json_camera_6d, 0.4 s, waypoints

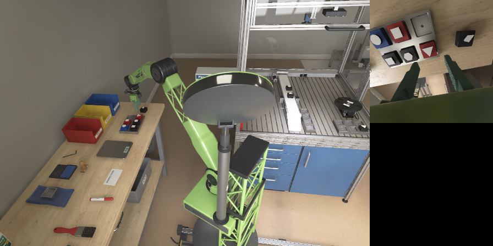R -371 -125 1939, 6 79 61, 16 -62 77, 59. Base. Camera 1296, -6 -79 -62
{"arm": {"position": [-0.371, -0.125, 1.939], "rotation": [-0.986, -0.050, 0.162, 0.158, -0.616, 0.772], "gripper": 0.059}, "base": [0.000, 0.000, 0.000]}

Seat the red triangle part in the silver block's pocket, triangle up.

{"arm": {"position": [-0.369, -0.048, 1.988], "rotation": [-0.988, -0.041, 0.151, 0.144, -0.616, 0.774], "gripper": 0.059}, "base": [0.000, 0.000, 0.000]}
